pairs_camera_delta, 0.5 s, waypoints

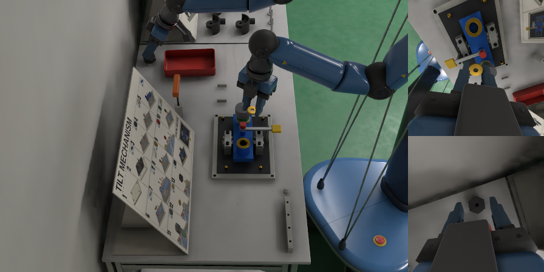R -182 -293 1948, -45 53 72, 18 -73 66, 56. L 135 -78 1615, -6 67 74, -84 -43 32, 28. Base. Camera 1286, -4 -67 -74

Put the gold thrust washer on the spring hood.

R: position x=+0 y=+0 z=+0 | L: position x=-24 y=-31 z=+46 rotation rx=-0.1 ry=+4.3 rz=-3.7 grip=-9 | base forward=+0 left=+0 turn_left=+0.0
